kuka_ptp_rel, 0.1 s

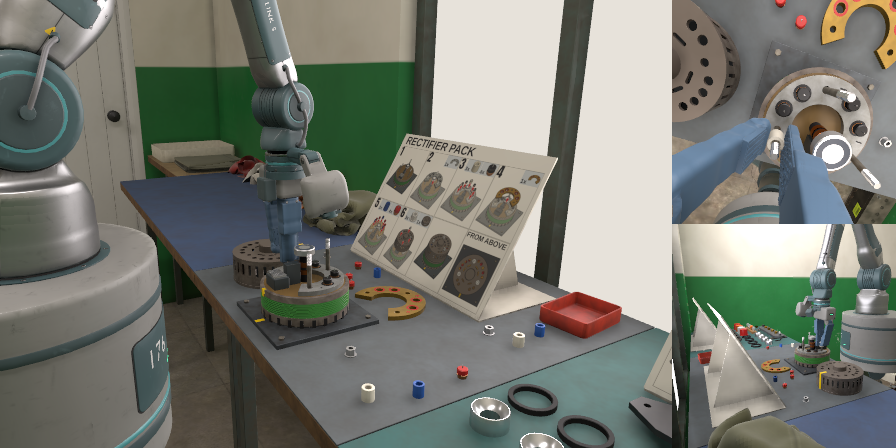R joints -39 30 132 -4 18 -163, 339 240 101, 1 -2 -100, 42 -91 2, 16. Torso joints 255. Camera 328 -632 399, 10 96 -27, 99 -11 0

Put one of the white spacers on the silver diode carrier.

PTP_REL {A1 0.00, A2 0.28, A3 0.02, A4 -0.06, A5 -0.30, A6 0.06}
GRIP(10.7)
